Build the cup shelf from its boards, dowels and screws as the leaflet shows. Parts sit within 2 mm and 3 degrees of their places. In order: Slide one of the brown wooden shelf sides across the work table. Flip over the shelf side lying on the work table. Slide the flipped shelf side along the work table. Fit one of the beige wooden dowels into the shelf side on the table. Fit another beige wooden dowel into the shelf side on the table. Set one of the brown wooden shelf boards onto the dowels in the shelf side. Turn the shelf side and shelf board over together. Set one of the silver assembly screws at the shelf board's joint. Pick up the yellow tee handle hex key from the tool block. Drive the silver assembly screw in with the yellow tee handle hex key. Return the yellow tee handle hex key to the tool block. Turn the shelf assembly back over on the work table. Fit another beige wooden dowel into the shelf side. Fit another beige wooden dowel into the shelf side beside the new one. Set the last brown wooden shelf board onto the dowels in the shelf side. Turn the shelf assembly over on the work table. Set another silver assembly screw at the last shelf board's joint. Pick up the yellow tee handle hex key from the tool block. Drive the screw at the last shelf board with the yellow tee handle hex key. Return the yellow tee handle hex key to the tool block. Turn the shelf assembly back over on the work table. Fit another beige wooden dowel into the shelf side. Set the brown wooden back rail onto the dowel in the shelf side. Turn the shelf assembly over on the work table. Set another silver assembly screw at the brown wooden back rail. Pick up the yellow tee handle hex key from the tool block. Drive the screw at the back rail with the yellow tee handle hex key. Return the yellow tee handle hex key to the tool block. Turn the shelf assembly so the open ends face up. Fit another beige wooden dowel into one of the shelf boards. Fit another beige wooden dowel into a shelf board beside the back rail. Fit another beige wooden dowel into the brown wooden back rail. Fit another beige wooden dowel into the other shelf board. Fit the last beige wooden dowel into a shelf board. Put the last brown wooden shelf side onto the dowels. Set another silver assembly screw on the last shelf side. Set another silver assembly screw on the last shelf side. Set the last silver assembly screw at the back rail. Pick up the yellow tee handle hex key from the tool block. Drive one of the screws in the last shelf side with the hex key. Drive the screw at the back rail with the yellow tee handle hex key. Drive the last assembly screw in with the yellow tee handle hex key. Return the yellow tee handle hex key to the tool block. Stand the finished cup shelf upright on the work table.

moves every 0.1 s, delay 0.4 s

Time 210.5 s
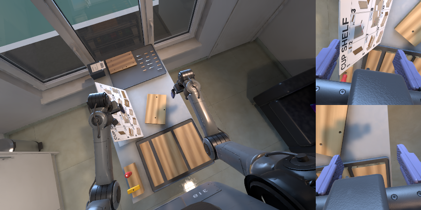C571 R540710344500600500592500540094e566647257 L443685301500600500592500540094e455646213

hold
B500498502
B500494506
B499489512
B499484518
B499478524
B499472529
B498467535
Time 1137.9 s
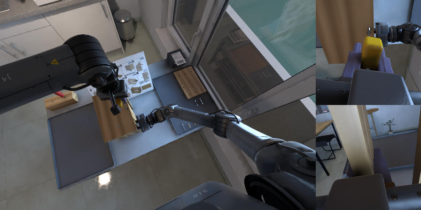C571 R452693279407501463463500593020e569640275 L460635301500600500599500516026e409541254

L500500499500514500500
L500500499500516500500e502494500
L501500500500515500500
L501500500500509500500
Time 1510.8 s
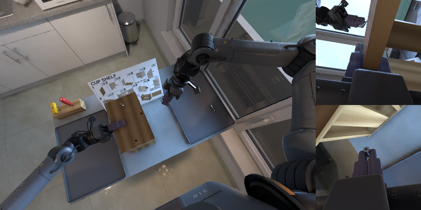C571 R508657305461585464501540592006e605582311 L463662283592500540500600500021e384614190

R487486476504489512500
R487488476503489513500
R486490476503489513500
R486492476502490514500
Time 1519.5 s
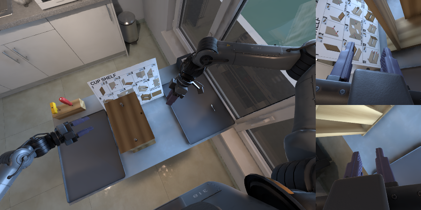C571 R516666312461585465510542590027e609583309 L414678287569546556521561424048e378602182

R528529516497512489500 L483509502487489498500
R523524512498509491500e495503502 L487508501490491498500
R512512506499504495500 L494504501495495499500
hold
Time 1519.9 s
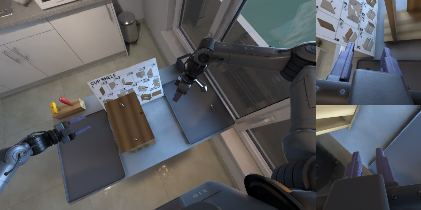C571 R527678320470589465534544583027e607586310 L407682289562556556535544417048e378602184

hold
hold
hold
hold
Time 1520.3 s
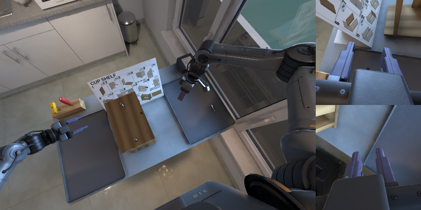C571 R538677326475590466548543577027e608579311 L406675292557561555545533417048e380594188

L500501500
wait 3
R515515505499505495500 L493505502495495500500
R530529509497510490500 L487509503489490499500e500498508
R535533509497511488500 L487509503488489498500
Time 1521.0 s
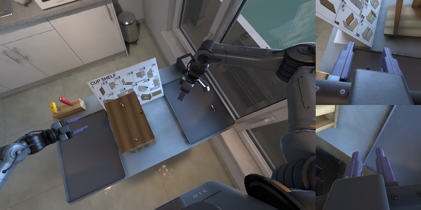C571 R538677326475591466548542577027e608579311 L406676292557561555544533417048e380594188

R535531508498511488500 L486509502489489498500
R539532506498510489500 L487510501489488498500
R541530506498509489500 L487511501488488498500
R541529505499509488500 L487510501488488499500
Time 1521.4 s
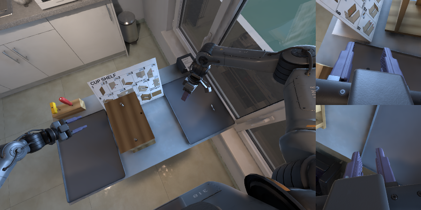C571 R543694327481592465558539571027e604590311 L399687290552566554553524419048e378603187

R541528502499509488500 L487509501489487499500
R541527499499508488500 L488509500489487499500
R541525498499507488500 L487509499489487499500
R541522498500506489500 L488508500489488499500
